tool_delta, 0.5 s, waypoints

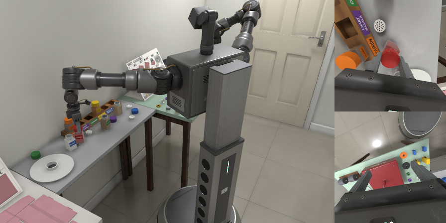R 301 734 1793, 0 100 0, -59 0 -81, 110. L -507 898 1340, 0 100 0, 48 0 -88, 46. Base. Camera 996, 0 51 86, 100 0 0

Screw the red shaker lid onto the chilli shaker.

R500500500 L499500500500500489510 B500500500
